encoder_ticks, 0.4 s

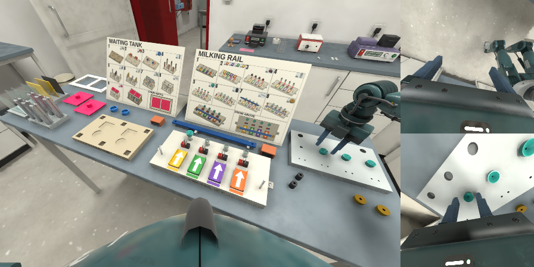R joints 80 70 -87 87 -93 83 69, 461 -446 52, 0 0 -100, -79 -62 0, 39. L joints 94 115 -72 127 -78 109 3, 217 471 206, 0 0 -100, -19 -98 0, 110. Torso joints 402. Base. Head 0 45. Camera 110 0 472, 70 0 -71, 0 -100 0
2960,2850,1053,3042,991,2993,2830,39,3118,3352,1230,3488,1159,3284,2077,110,402,0,0,2048,2047,2564

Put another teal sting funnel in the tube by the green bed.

2947,2851,1049,3047,987,2976,2835,39,3118,3352,1230,3488,1159,3284,2077,110,402,0,0,2048,2047,2564
